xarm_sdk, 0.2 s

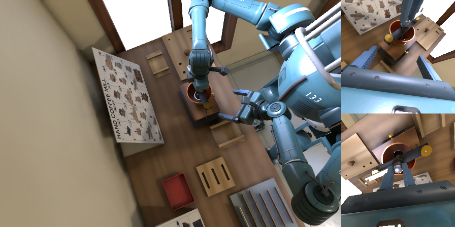R 393 -184 227, 0 0 -100, 22 98 0, 22. L 322 -67 235, 45 -62 -64, -81 -59 -1, 100. Base. Camera 576 215 1241, -3 -31 -95, -93 37 -9
right.set_servo_cartesian([393.3, -184.0, 227.2, 179.9, -0.1, 167.3])
right.set_gripper_position(172)
left.set_servo_cartesian([321.6, -66.8, 234.9, -179.5, -50.2, -54.4])
left.set_gripper_position(771)
base.move(0.0, 0.0, 0.0)

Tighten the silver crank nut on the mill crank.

right.set_servo_cartesian([392.9, -183.6, 227.2, 179.9, -0.1, 165.1])
right.set_gripper_position(104)
left.set_servo_cartesian([316.8, -52.6, 237.1, -180.1, -47.5, -55.9])
left.set_gripper_position(781)
base.move(0.0, -0.2, 0.0)
